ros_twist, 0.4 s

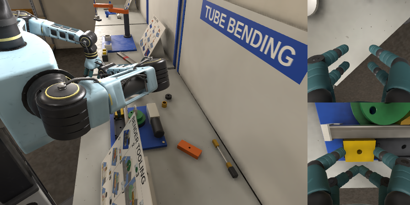R 353 79 68, 0 -1 -100, -52 -85 1, 45, tips 19 -29 130, 19 32 131, -19 6 125, -19 -5 125. L 382 285 149, 0 0 -100, -99 -14 0, 36, tips 19 26 131, 19 -26 131, -19 -26 131, -19 26 131. Base. Camera 0 -564 685, 55 57 -62, 73 -69 2

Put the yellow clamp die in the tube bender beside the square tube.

right_twist: {linear: {x: 0.000, y: 0.000, z: 0.021}, angular: {x: 0.00, y: 0.00, z: 0.00}}
right_gripper: {position: 0.046}
right_thumb: {thumb_x: 0.000, thumb_y: -0.075, thumb_z: 0.023}
right_index: {index_x: 0.000, index_y: 0.111, index_z: 0.045}
right_middle: {middle_x: 0.000, middle_y: 0.052, middle_z: 0.029}
right_ring: {ring_x: 0.000, ring_y: -0.049, ring_z: 0.029}
left_twist: {linear: {x: 0.000, y: 0.000, z: 0.000}, angular: {x: 0.00, y: 0.00, z: 0.00}}
left_gripper: {position: 0.036}
left_thumb: {thumb_x: 0.000, thumb_y: 0.000, thumb_z: 0.000}
left_index: {index_x: 0.000, index_y: 0.000, index_z: 0.000}
left_middle: {middle_x: 0.000, middle_y: 0.000, middle_z: 0.000}
left_ring: {ring_x: 0.000, ring_y: 0.000, ring_z: 0.000}
cmd_vel: {linear: {x: 0.000, y: 0.000}, angular: {z: 0.000}}
